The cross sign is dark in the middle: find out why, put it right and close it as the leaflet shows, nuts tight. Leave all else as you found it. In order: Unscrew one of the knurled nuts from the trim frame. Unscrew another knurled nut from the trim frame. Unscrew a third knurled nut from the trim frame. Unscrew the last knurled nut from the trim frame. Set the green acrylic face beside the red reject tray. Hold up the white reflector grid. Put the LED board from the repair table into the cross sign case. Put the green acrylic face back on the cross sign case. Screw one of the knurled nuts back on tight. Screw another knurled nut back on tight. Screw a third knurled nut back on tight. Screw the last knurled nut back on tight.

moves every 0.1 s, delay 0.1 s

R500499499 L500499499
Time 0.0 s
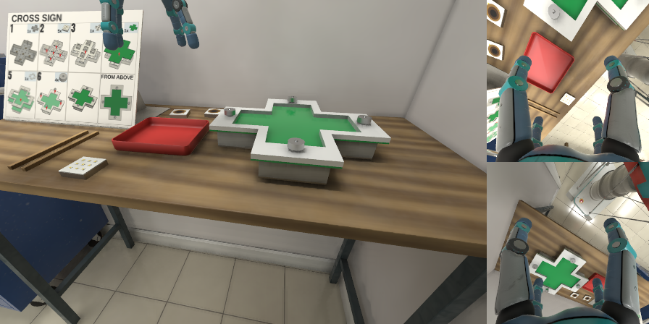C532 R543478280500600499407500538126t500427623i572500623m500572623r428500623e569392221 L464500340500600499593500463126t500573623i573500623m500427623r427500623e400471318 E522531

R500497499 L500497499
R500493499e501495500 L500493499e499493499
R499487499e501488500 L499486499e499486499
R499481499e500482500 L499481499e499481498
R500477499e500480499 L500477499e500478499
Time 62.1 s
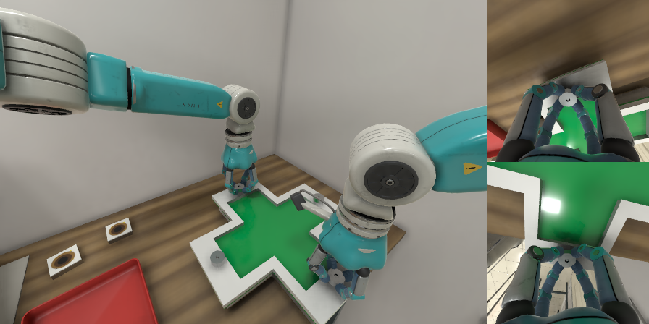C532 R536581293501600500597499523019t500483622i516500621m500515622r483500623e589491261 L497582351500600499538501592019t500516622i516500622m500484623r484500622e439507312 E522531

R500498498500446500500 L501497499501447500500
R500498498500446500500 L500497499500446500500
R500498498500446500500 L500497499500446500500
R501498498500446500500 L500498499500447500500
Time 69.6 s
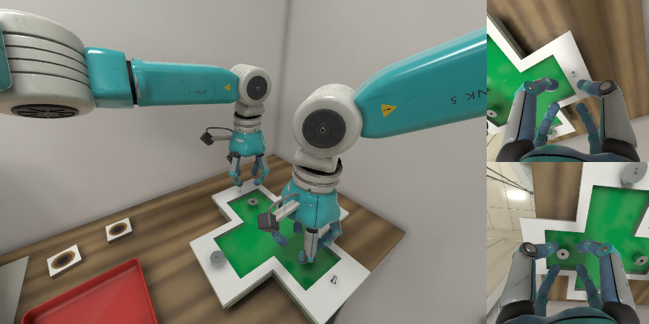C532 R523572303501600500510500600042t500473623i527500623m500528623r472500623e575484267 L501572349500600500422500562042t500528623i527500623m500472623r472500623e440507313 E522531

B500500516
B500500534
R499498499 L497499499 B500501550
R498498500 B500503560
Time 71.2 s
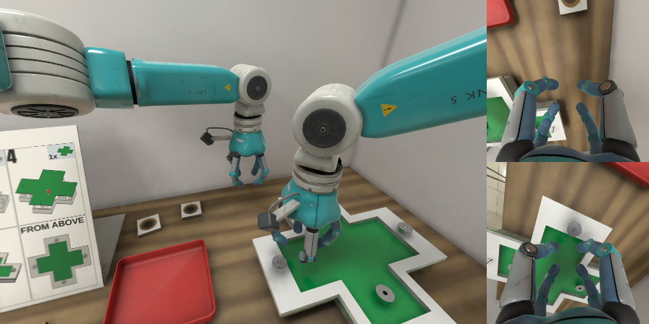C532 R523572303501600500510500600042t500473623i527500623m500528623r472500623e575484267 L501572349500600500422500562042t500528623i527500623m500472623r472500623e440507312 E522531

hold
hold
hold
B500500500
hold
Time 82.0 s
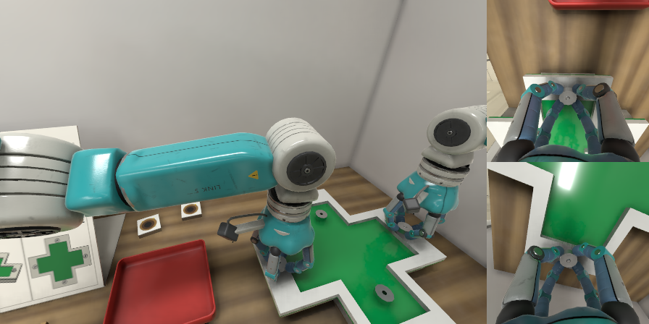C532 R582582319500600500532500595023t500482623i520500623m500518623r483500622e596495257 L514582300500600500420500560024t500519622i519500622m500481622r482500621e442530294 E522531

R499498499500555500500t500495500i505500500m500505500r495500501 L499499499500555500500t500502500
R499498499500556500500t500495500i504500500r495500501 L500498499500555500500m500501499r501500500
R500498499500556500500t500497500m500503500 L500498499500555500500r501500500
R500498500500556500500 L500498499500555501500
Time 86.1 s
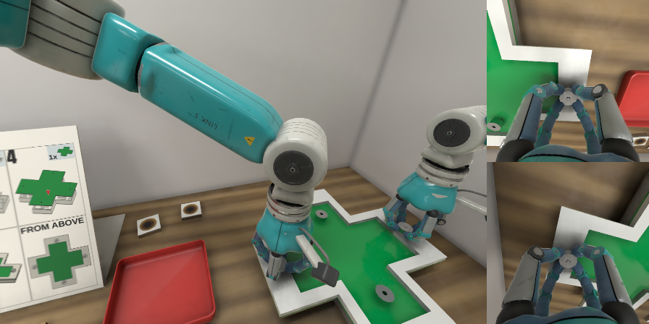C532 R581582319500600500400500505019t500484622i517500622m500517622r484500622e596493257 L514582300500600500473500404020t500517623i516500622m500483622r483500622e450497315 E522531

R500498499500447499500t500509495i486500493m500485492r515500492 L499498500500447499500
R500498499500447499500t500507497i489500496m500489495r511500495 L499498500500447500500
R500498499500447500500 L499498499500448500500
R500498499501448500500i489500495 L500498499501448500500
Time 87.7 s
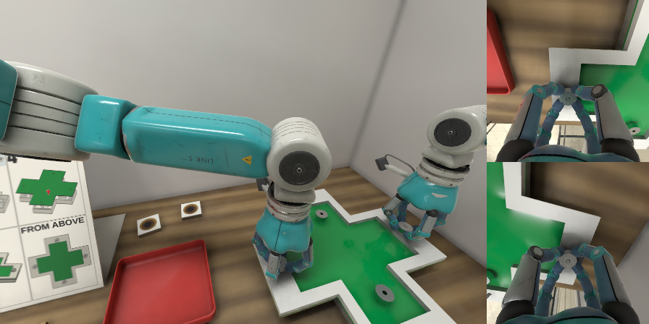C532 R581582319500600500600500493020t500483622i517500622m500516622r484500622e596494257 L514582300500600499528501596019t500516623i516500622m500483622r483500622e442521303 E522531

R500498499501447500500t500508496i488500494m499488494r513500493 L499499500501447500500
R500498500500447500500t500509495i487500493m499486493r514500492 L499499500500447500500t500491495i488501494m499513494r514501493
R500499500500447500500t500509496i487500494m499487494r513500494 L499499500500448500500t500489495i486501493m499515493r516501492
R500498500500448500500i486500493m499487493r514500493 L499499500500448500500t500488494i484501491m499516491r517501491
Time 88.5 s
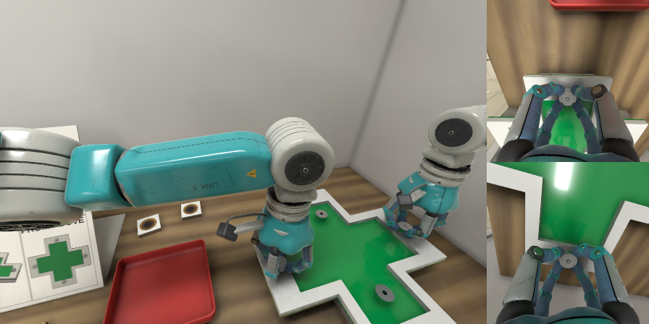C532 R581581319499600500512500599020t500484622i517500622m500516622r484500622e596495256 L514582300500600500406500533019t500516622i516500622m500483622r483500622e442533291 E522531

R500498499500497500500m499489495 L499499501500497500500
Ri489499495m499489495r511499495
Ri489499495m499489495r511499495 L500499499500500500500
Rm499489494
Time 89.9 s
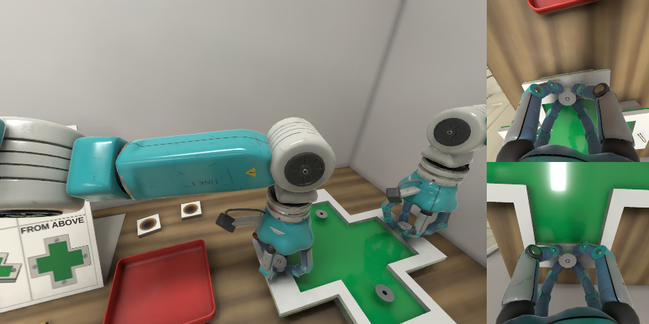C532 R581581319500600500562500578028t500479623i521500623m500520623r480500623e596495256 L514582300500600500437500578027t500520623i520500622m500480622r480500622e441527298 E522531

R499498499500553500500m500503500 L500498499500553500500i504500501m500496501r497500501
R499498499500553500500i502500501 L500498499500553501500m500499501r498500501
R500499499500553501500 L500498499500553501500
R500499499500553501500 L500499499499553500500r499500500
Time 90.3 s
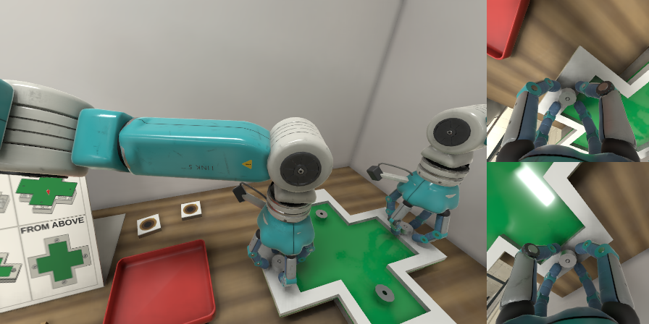C532 R581581319500600500599500512034t500476623i524500623m500524623r476500623e596495256 L514581300500600500511500599036t500524623i524500623m500475623r476500623e442519304 E522531

R500499499500553500500r499500501 L500499499499553500500r499500500
R499498499500553500500 L500498499500553500500
R499498499500553500500m500501500 L500498499500552500500
R500498499500553500500 L499498499500553500500
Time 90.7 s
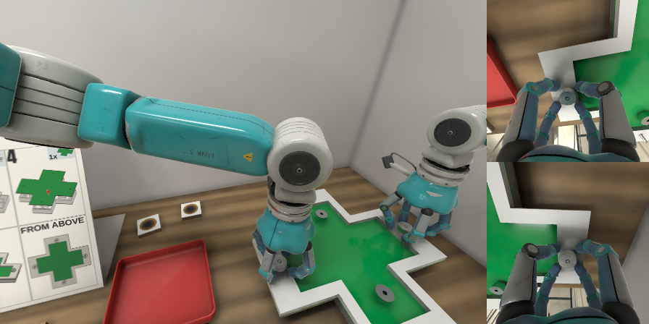C532 R581581319500600500578500438035t500476623i525500623m500524623r475500623e596495256 L514582300500600500578500563035t500524623i525500623m500475623r476500623e444512309 E522531

R500499500500553500500 L499499499500553500500
R500499500500553500500 L500499499500553500500
R499498499500553500500 L500498499500553500500
R499498499500553500500 L500498499500553500500e504490504
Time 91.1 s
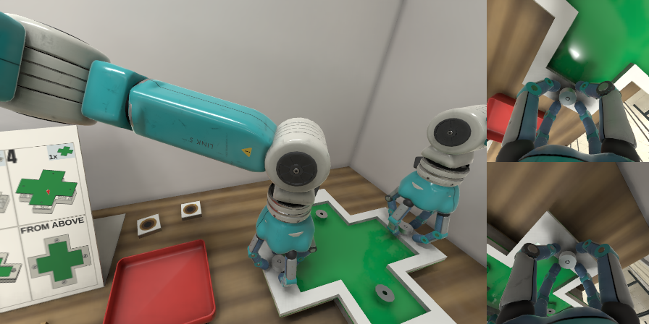C532 R581582319500600500511500401036t500476623i525500623m500525623r475500624e596495256 L514582300500600500599500489035t500524623i525500623m500475623r476500623e446506312 E522531

R500498499500553500500 L500498499500553500500
R499499499500553501500 L500499499500553500500
R500499499500553501500 L499499499500553500500
R500499499500553500500 L500498500500553500500
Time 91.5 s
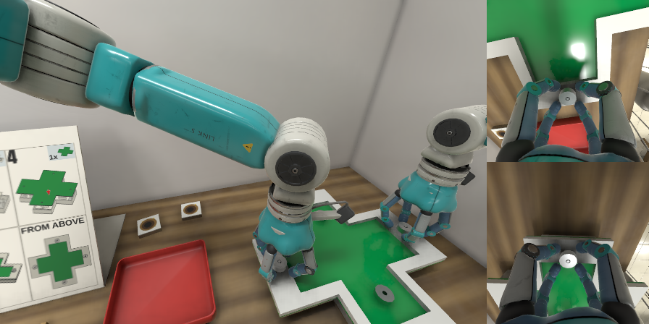C532 R581582319500600500438500422036t500476623i525500623m500525623r475500624e596495256 L514582300500600500562500422035t500524623i525500623m500475623r476500623e448501314 E522531

R500498499499553500500 L500498499500553500500
R499498499499553500500 L500499499500553500500
R500498499500553500500 L500499499500553500500
R500498499500553500500e500496501 L500498499500553500500
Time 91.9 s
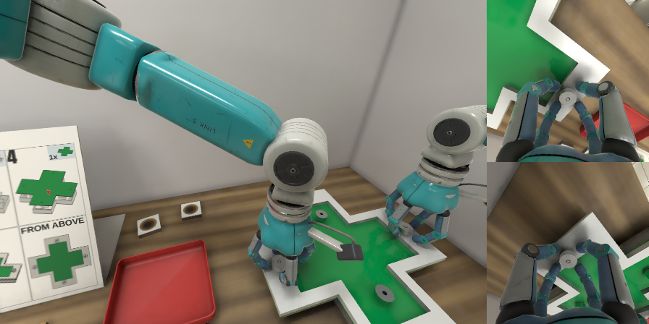C532 R581582319500600500401500489036t500476623i525500623m500525623r475500624e596495256 L514582300500600500489500401035t500524623i525500623m500475623r476500623e450496315 E522531

R500498499500553500500 L500498499500553501500
R499498500500553500500 L500499499500553500500
R499499499500550500500 L500499499500549500500
R500498499500532500500 L499498499500531500500
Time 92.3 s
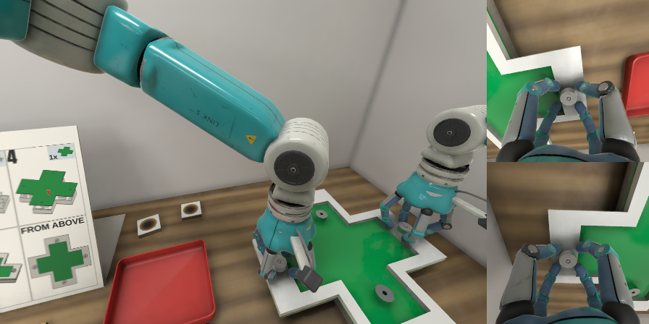C532 R581582319500600500422500562036t500476623i525500623m500525623r475500624e596494257 L514582300500600500422500437035t500524623i525500623m500475623r476500623e453492316 E522531

hold
hold
hold
Rt500504501i494500500m500493501r506500500 Lt500496500i495500500m500505500r505500500
Rm500491501
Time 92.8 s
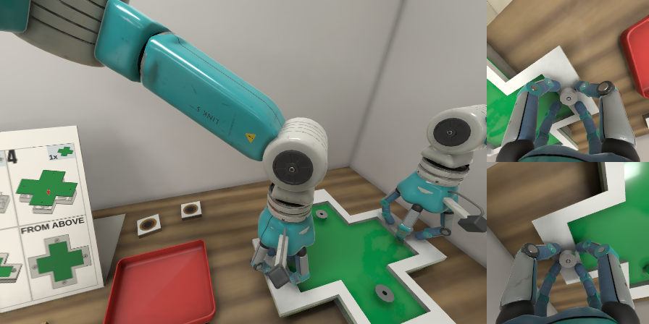C532 R581581319500600500435500576035t500476623i525500623m500525623r475500624e596494257 L514582300500600500412500452035t500524623i524500623m500476623r476500623e453491316 E522531

R500499499500499500500t500505500i494500499m500495500r506500499 L500499499500499500500t500496501i495500500m500505500r505500500
Rt500506499i494500499m500495499r506500499 Lt500496501i494500500m500505500r505500500
R499499499500499500500t500505498i494500497m500494497r507500497 L500498499501499500500t500495500m500505500r505500500
R499498499500495500500t500508497i488500495m500487494r512500495 L500498499501495500500t500498498i496500498m500504498r504500498
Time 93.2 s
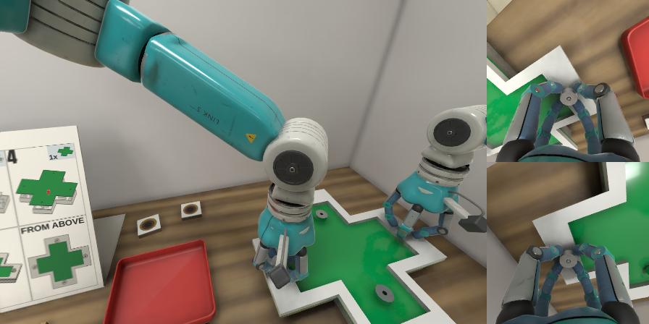C532 R581582319500600500434500575023t500482623i518500623m500518623r482500623e596494257 L514582300500600500413500451024t500519624i518500623m500482623r481500624e453491316 E522531

R500498499500477500500t500508496i487500494m500485493r513500494 L500498499500478500500t500495496i492500495m500509495r510500495
R500498499501459500500m500486493r512500494 L500499499500459500500t500492496i488500494m500511494r513500493
R500498499501450500500 L500498499500449500500t500492496i489500494
R500498499500448500500 L500497499500448500500m500510495
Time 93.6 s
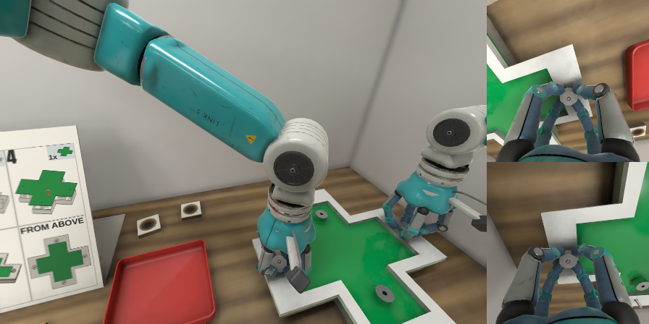C532 R581582319500600500409500542020t500484622i517500622m500517623r484500622e596494256 L514582300500600500440500420020t500518622i516500622m500484622r483500623e452494315 E522531

R500498499500447499500 L500498499500448499500t500492496i488500494m500512494r514500493
R500498499501447500500 L500498499500447499500t500491496i487500493m500513493r516500492
R500498499501447500500 L500497498500447500500t500493497i490500495m500510495r513500494
R500498499500448500500 L500497498500447500500t500492496i488500494m500512494r515500493
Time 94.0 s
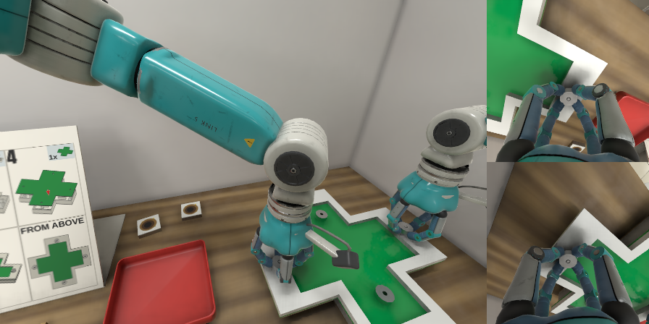C532 R581582319500600500406500466020t500484622i517500622m500517623r484500622e596494256 L514582300500600500513500401019t500517622i516500622m500484622r483500622e449498314 E522531

R500498499500447499500 L500498498500447500500t500490496i486500493m500514493r516500492
R500498499501447500500 L500498498500448499500t500489494i484500491m500516491r518500490e493515496
R500498499501447500500 L500498498500448500500t500489495
R500498499500448500500 L500497498500447500500
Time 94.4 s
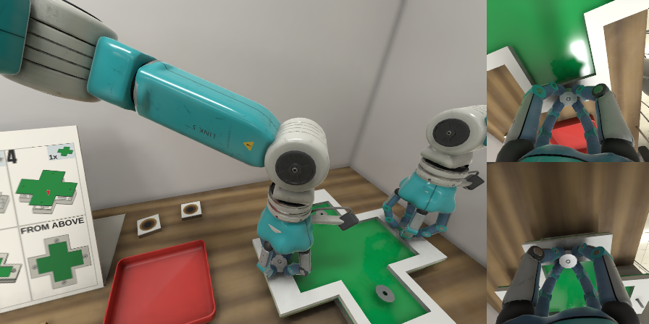C532 R581581319500600500457500410020t500484622i517500622m500517623r484500622e596494256 L514582300500600500579500439019t500517622i516500622m500484622r483500622e447504313 E522531

R500498499500448500500m500487494 L500498498501447500500t500490495
R500498499501447500500t500508496i487500494m500486493r512500494 L500498498501448500500
R500498499501447500500i488500495m500487494r511500495 L500498499500448499500
R500498499500447500500 L501498499500447499500
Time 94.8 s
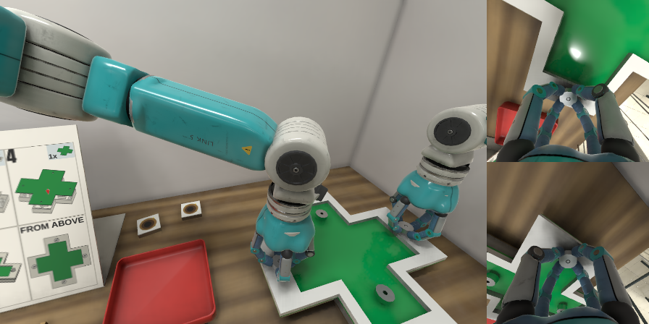C532 R581581319500600500533500406020t500484622i517500622m500516623r484500622e596494256 L514582300500600500599500512019t500517622i516500622m500484622r483500622e444509310 E522531

R500498499500448499500t500507496 L501498499500447500500
R500498499501448500500 L501498499500448500500
R500498499501447500500 L501498499500448500500
R500498499500447500500 L501498499501447500500e497518487
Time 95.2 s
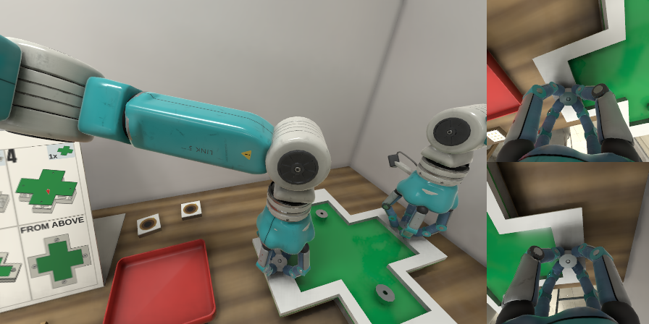C532 R581581319500600500590500456020t500483622i517500623m500516623r484500622e597494256 L514581300500600500562500578019t500517622i516500622m500484622r483500622e443516307 E522531

R500498500500447500500 L500498500501447500500
R500498500500447500500 L500498500500447500500
R500498499501447500500 L500498500500447500500t500492496i487500494m500513494r515500493
R500498499500448500500i488500494 L500498500501448500500t500490495i485500492m500515492r517500491
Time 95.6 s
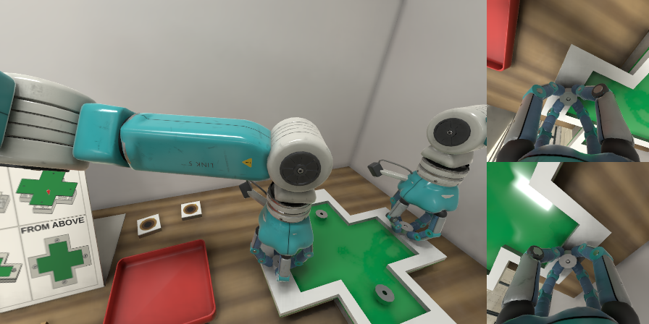C532 R581581319500600500595500532020t500483622i517500623m500516623r484500622e596495256 L514582300500600499489501599019t500517622i516500622m500484622r483500622e441523301 E522531

R500498499500448500500m500488494 L500498500501448500500i484500492m500516492
R500498500500447500500 L500498500500447500500i484500491r518500490
R500498499500447500500 L499499500500447500500
R500498499501451500500 L499499500501451500500t500492496i486500493m500513493r515500492
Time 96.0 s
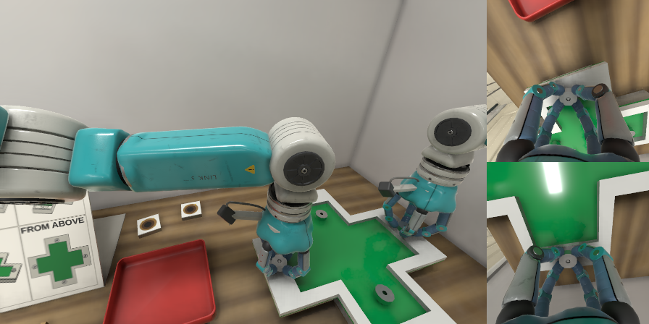C532 R581581319500600500545500589020t500483622i517500623m500516623r484500622e596495256 L514582300500600499422500563019t500517622i516500622m500484622r483500622e442530295 E522531

R500499499501469500500 L499499500501469500500t500490495i485500492m500515492r517500491
Li484500492m500516492
Rt500508496i487499493m500487493r512499494
hold
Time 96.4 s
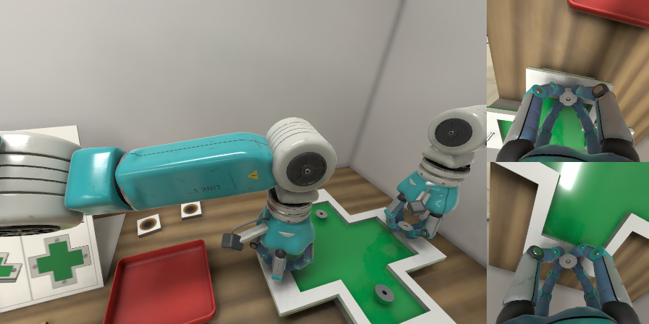C532 R581581319499600501509500600020t500483622i517500622m500516623r484500622e597495256 L514582300500600500405500530019t500517622i516500622m500484622r483500622e442532292 E522531

L500499499500500500500
hold
hold
hold
Rt500507497i488499495m500488495r511499495 L499498500500501500500t500491495i486500493m500513493r515500492
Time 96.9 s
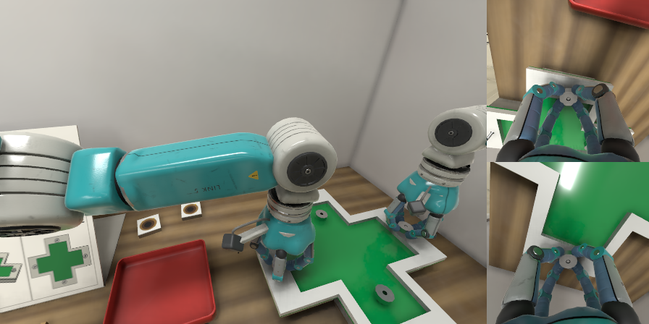C532 R581581319500600500510500600020t500483622i517500622m500516622r484500622e597495256 L514582300500600500405500530019t500517622i516500622m500484622r483500622e442532292 E522531

R499498499500504500500t500503499i495500498m500495498r505500498 L499498500500505500500t500496498i494500497m500506497r507500497
R499498499500522500500t500499500i501500500m500501500r499500500 L499498500500523500500t500501500i501500500m500499500r499500500
R499498499499540500500t500498500i502500500m500502500r498500500 L499498500500542500500t500502500i502500500m500498500r498500500
R499498499499550500500t500497500i503500500m500503500r497500500 L500498500500551500500t500503500i503500500m500497500r497500500
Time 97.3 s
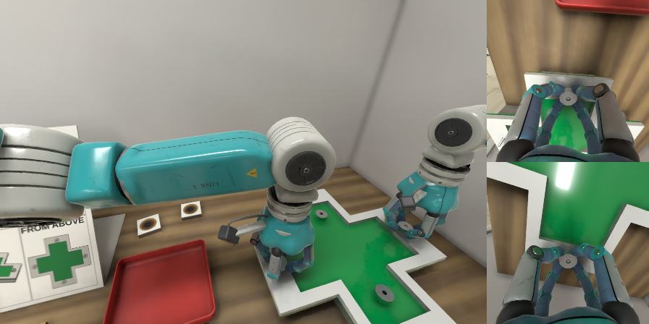C532 R581581319500600500539500592023t500482622i519500623m500518623r482500622e596495256 L514581300500600500419500559023t500518622i518500622m500482622r482500622e442529295 E522531

R499498500500552500500t500496500i504500500m500503500r496500500 L500499499500553500500t500504500i503500500m500497500r496500500
R500499499500552500500m500503500 L500499499500553500500i503500500m500497500
R500499499500552500500 L500498499500553500500
R500498499500552500500t500498500i502500500m500503500r497500500 L499498499500553500500t500502500i503500500m500497500r498500500
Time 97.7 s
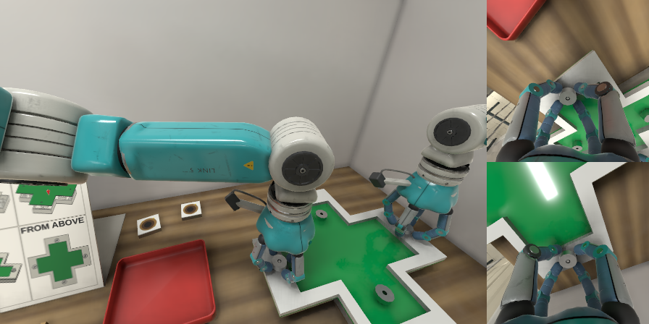C532 R581581319500600500592500538030t500478622i522500623m500521623r479500622e596495256 L514581300500600500484500599029t500522622i521500622m500479622r478500622e442522302 E522531

R500498499500552500500i502500500m500503500 L500499499500553500500t500502501r498500501
R500498499500552500500t500498500r497500500 L500499499500553500500t500502501i503500501m500497501
R499499499500552500500t500498501r498500501 L500498499500553500500r498500501
R499499499500552500500 L500498499500553500500r499500500
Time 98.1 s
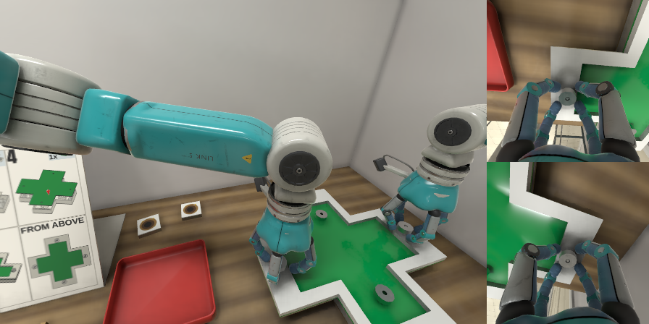C532 R581581319500600500593500463035t500476622i524500623m500524623r476500623e596495256 L514582300500600500559500581034t500524623i524500623m500476623r476500623e443515307 E522531

R500498499500552500500i501500500 L500498499500553500500
R500498499500552500500 L500498499500553500500
R500498499500552500500 L500498499500553500500
R499499500500552500500 L500499499500553500500
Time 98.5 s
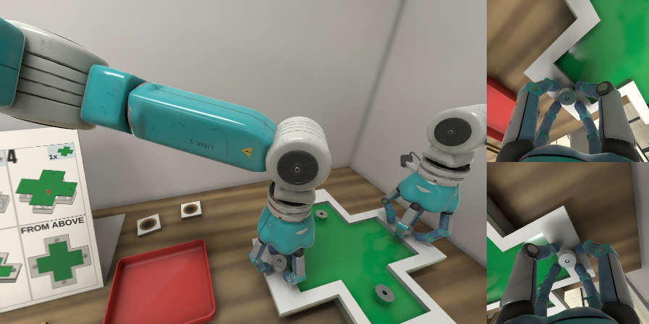C532 R581581319500600500541500409036t500475623i525500623m500524623r475500623e596495256 L514581300500600500599500515035t500524623i524500623m500476623r476500623e445508311 E522531

R499499499500552500500 L499499499500553500500
R499499499500552500500 L499498499500553500500
R500498499500552500500 L500498499500553500500
R500498499500552500500 L500499499500552500500
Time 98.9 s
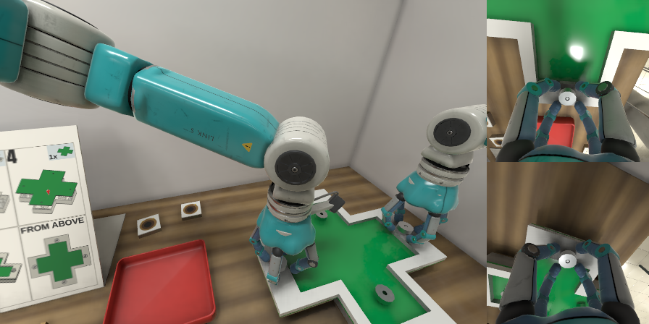C532 R581581319500600500466500406036t500475623i525500623m500524623r475500623e596495256 L514581300500600500580500441035t500524623i524500623m500476623r476500623e447502314 E522531

R500498499500552500500 L500499499500552500500
R500498499500552500500 L500498499500553500500
R500499499500552500500 L500498499500553500500
R500499499500552500500 L500498499500553500500
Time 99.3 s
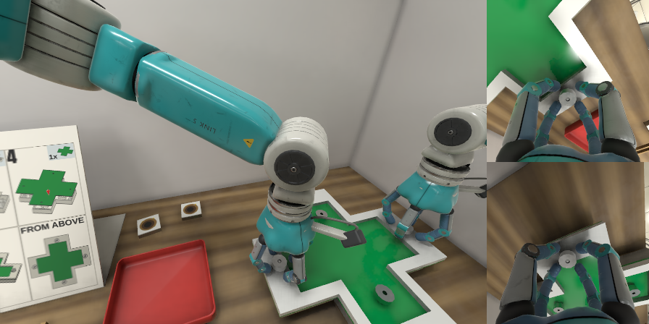C532 R581581319500600500410500456036t500475623i525500623m500524623r475500623e596495256 L514581300500600500516500401035t500524623i524500623m500476623r476500623e450497315 E522531

R499498500500552500500 L500499499500553500500
R499498500500553500500 L500499499500553500500
R499498499500552501500 L500498499500553500500
R500499499500552501500 L499499499500553500500
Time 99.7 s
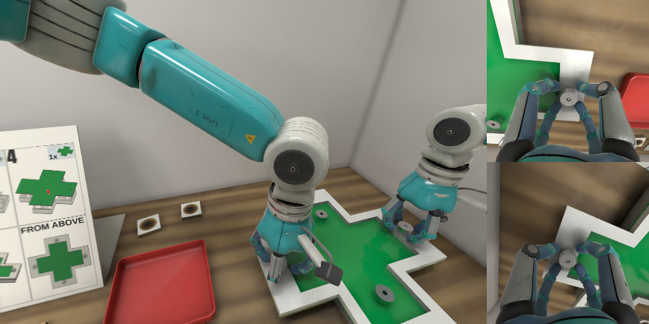C532 R581581319500600500405500532036t500475623i525500623m500524623r475500623e596495256 L514581300500600500441500419035t500524623i524500623m500476623r476500623e452493316 E522531

R500499499500549500500e499497502 L500499499501550500500
R499498499500531500500 L500499499500531500500
R499498499500511500500 L499498499500511500500
L499498499500502500500
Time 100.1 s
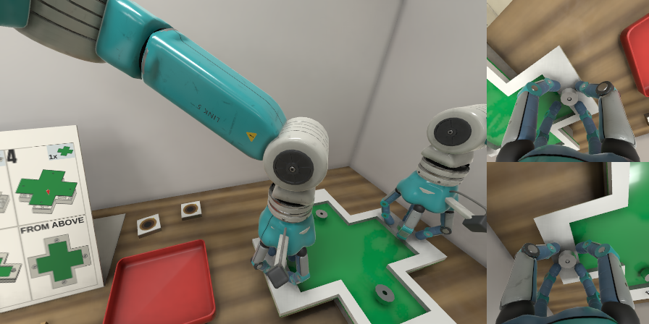C532 R581581319500600500430500571036t500475623i525500623m500524623r475500623e596494256 L514581300500600500411500455035t500524623i524500623m500476623r476500623e454490316 E522531

hold
R500498499
Rt500504500i497500500m500496500r505500500 Lt500496500i495500500m500504500r504500500
Rt500505500i496500500m500495500r506500500 Lt500495500m500505500r505500500
R500498500500499500500t500505500r506500500 L500499499500499500500t500495500i494500500m500505500r505500500
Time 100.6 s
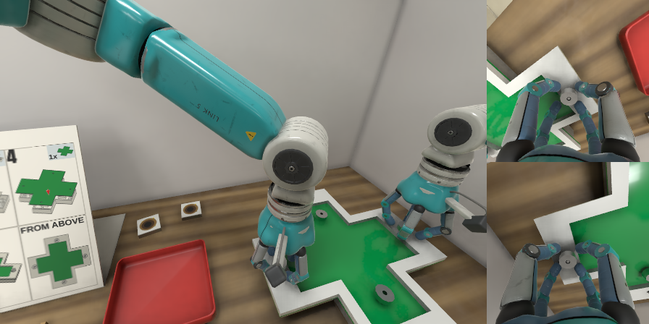C532 R581581319500600500430500571030t500478623i523500623m500522623r478500624e596494256 L514581300500600500410500456029t500521623i521500624m500478623r478500623e454490316 E522531

Rt500505500i496500500m500495500r506500500 Lt500495500i494500500m500505500r505500500
R499498499500499500500t500505500i496500500m500495500 L500498499500499500500t500498500i496500499m500504499r504500499
Ri496500500r502500499 L500498499500499500500t500494497i491500496m500509496r509500496
R499499499500495500500t500502499i499500500m500498499r504500498 L500499499500495500500
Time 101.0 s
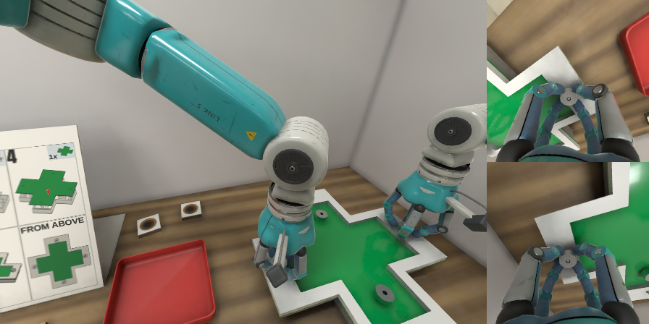C532 R581581319500600500429500570023t500482624i519500623m500519624r482500624e596494256 L514581300500600500411500454022t500519623i517500623m500483623r481500623e454490316 E522531

R499499499500478500500t500507497i493500497m500491496r511500495 L500499499500477500500t500493496i491500495m500508496r511500495
R499499499500459500500t500510495i489500494m500486493r515500493 L500498499500459500500t500492496i490500495m500510495r512500494
R499498499501449500500i488500494r515500493 L500498499500450500500i490500495r514500494e493512498
R499498499501447500500 L500498499501448500500t500492496
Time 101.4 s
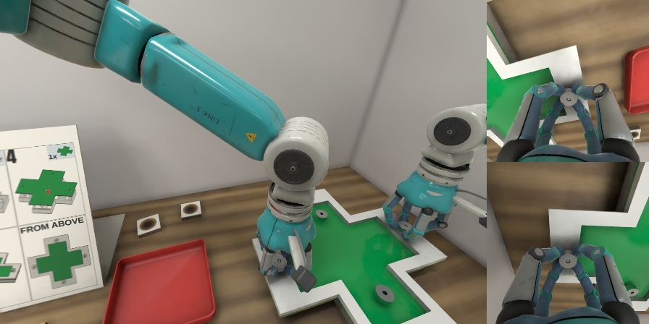C532 R581581319500600500404500527021t500483623i517500622m500517623r483500623e596494256 L514582300500600500445500417020t500518622i516500622m500484622r482500623e452493315 E522531

R500498499500448500500t500510495i488500495m500486493r515500493 L499498499501447500500t500491496i489500495m500511495r514500493
R500498499500448499500i489500495 L499498499500447500500t500492496i490500495m500510495r513500494
R500498498501447499500t500509495 L499498499500447499500t500491496i489500494m500511494r514500493
R500498498501447500500r514500493 L500498498500447499500t500490495i487500493m500513493r516500492
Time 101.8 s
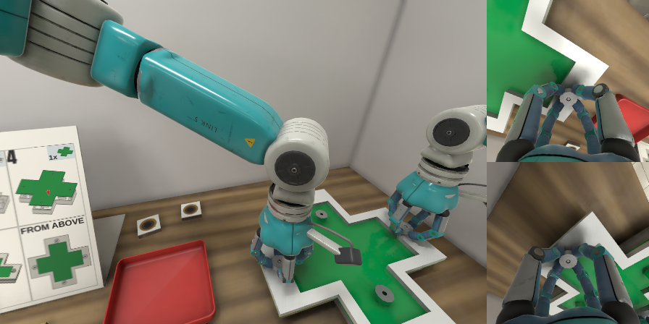C532 R581581319500600500413500451020t500483623i517500622m500517623r484500623e596495256 L514582300500600500519500402020t500517622i516500622m500484622r482500623e449498314 E522531

R500498499500447500500 L500498498500447500500t500489494i485500492m500515492r518500490
R500498499500447500500t500511495i487500494m500485492r516500492 L500498498500448500500t500488494m500516492
R500498499500447500500t500509496i489500495m500487494r514500493 L500498498500448500500t500489494
R500498499501448500500 L500498498500447499500
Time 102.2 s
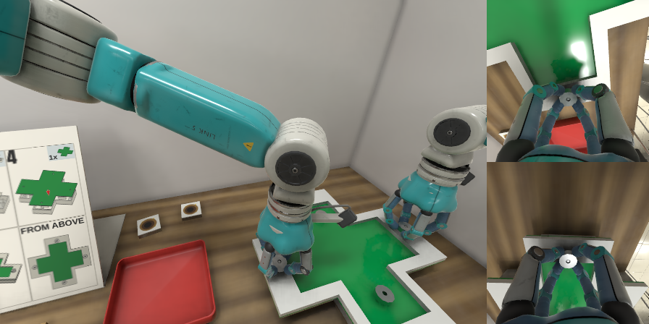C532 R581582319499600500473500404020t500483623i517500622m500517623r484500623e596495256 L514582300500600500583500444019t500517622i516500622m500484622r483500622e447503313 E522531

R500498499501448499500 L500498498500447499500
R500498499501447499500 L500498498500448500500
R500498499500447500500 L500498498500448500500
R500498499500447500500 L501498498500447500500
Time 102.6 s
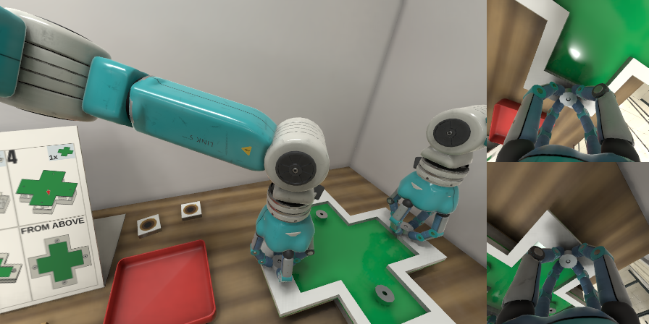C532 R581581319500600500548500412020t500483623i517500622m500517623r484500623e596495256 L514582300500600500598500518019t500517622i516500622m500484622r483500622e445509311 E522531

R500498499500448500500 L501498498500447500500
R500498499501448500500 L501498498500448500500
R500498499501447500500 L501498498500448499500
R500498499500447500500 L501498499501447499500
